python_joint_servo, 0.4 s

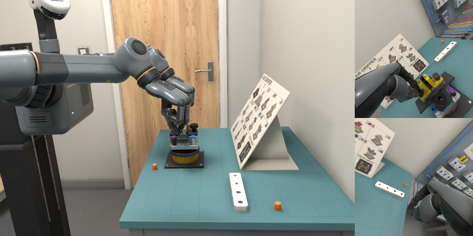R joints 64 104 -56 139 69 -71 76, 509 -286 220, 0 -1 -100, 96 -27 0, 0, tips 14 42 121, 24 51 125, 6 44 68, -13 41 61. L joints 78 63 -72 135 53 -78 83, 507 32 180, 3 -1 -100, -98 19 -3, 0, tips 15 -41 124, 24 -51 124, 6 -44 66, -13 -42 58. Torso joints 630. Base. Camera 585 -1019 467, -10 95 -28, 99 8 -6
right.servo_j([1.113, 1.822, -0.983, 2.434, 1.205, -1.234, 1.334])
right.gripper.move(0.000)
right.move_thumb(0.014, 0.042, 0.121)
right.move_index(0.024, 0.051, 0.125)
right.move_middle(0.006, 0.044, 0.068)
right.move_ring(-0.013, 0.041, 0.061)
left.servo_j([1.362, 1.105, -1.256, 2.350, 0.924, -1.354, 1.443])
left.gripper.move(0.000)
left.move_thumb(0.015, -0.041, 0.124)
left.move_index(0.024, -0.051, 0.124)
left.move_middle(0.006, -0.044, 0.066)
left.move_ring(-0.013, -0.042, 0.058)
torso.move(0.630)
base.move(0.000, 0.000, 0.000)

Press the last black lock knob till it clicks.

right.move_thumb(0.015, 0.043, 0.121)
right.move_index(0.024, 0.049, 0.124)
right.move_ring(-0.013, 0.041, 0.060)
left.servo_j([1.377, 1.110, -1.238, 2.351, 0.947, -1.366, 1.434])
left.move_thumb(0.018, -0.053, 0.120)
left.move_index(0.023, -0.043, 0.121)
left.move_middle(0.006, -0.045, 0.064)
left.move_ring(-0.013, -0.042, 0.057)
